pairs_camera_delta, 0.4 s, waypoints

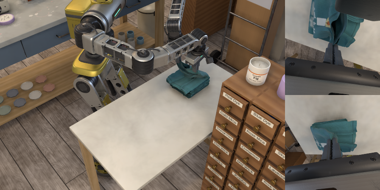R 256 -125 1524, 7 59 80, -69 61 -39, 3. L 179 -176 1577, 18 67 72, -69 61 -39, 3. Base. Camera 1139, -2 -72 -70

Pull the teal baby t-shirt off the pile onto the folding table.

R: position x=+63 y=-85 z=-11 rotation rx=+2.0 ry=+5.3 rz=+2.1 grip=+2 | L: position x=+71 y=-89 z=-3 rotation rx=+1.9 ry=+5.0 rz=+2.1 grip=-3
